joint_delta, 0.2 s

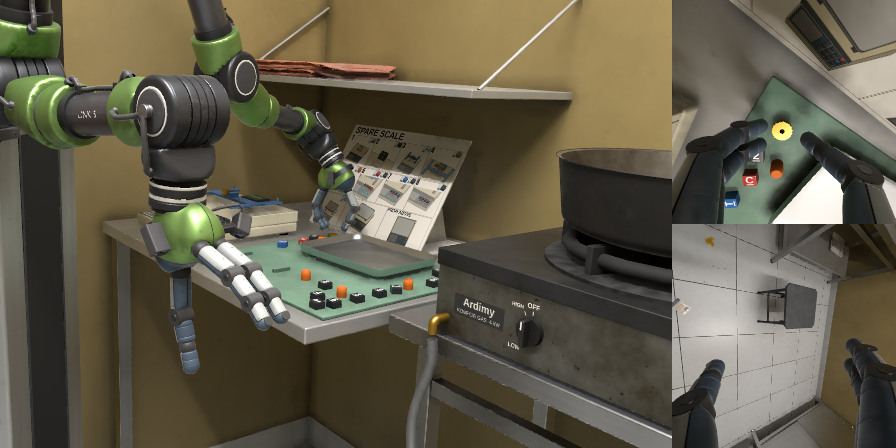R joints 35 -22 118 0 -100 0, 336 -398 148, 48 -34 -81, 66 -47 58, 126, tips 0 -75 146, 12 74 147, -12 74 147. L joints 65 18 57 42 -73 88, 353 631 46, 0 0 -100, 96 -28 0, 35, tips 0 27 146, 12 -26 146, -12 -26 146. Torso joints 843. Base. Camera 498 -1076 423, -8 97 -21, 99 9 5

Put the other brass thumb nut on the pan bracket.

Rt500500500i500500500m500500500 L500509455510529475501t500500499i500500500m500499500 B500500500
